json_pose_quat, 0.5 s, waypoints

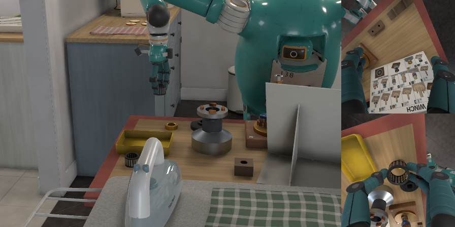R 294 -510 143, 0 0 -100, -93 36 0, 34, tips 0 -27 145, 12 23 146, -12 24 146. L 479 151 303, 0 0 -100, 75 67 0, 126, tips 0 75 145, 12 -74 147, -12 -74 147. Camera 1777 -532 610, -93 4 -35, 4 100 0
{"right": {"position": [0.294, -0.510, 0.143], "rotation": [0.001, -0.566, 0.825, 0.001], "gripper": 0.034, "thumb": [0.000, -0.027, 0.145], "index": [0.012, 0.023, 0.146], "middle": [-0.012, 0.024, 0.146]}, "left": {"position": [0.479, 0.151, 0.303], "rotation": [0.001, 0.408, 0.913, 0.000], "gripper": 0.126, "thumb": [0.000, 0.075, 0.145], "index": [0.012, -0.074, 0.147], "middle": [-0.012, -0.074, 0.147]}}

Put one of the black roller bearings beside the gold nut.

{"right": {"position": [0.281, -0.556, 0.063], "rotation": [0.000, -0.567, 0.824, -0.001], "gripper": 0.019, "thumb": [0.000, -0.014, 0.142], "index": [0.012, 0.014, 0.144], "middle": [-0.012, 0.015, 0.144]}, "left": {"rotation": [0.001, 0.409, 0.913, 0.000]}}
